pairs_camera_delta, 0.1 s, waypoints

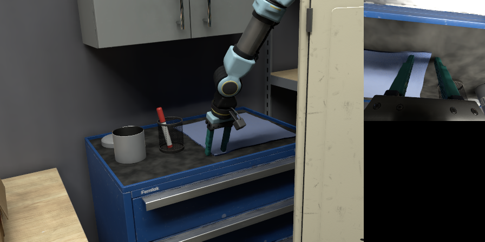R 104 88 1214, -8 81 58, -90 19 -39, 44. Camera 471, -6 -95 -30

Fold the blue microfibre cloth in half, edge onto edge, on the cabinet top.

position x=+1 y=+1 z=+1 rotation rx=-0.1 ry=-0.2 rz=+0.1 grip=-9
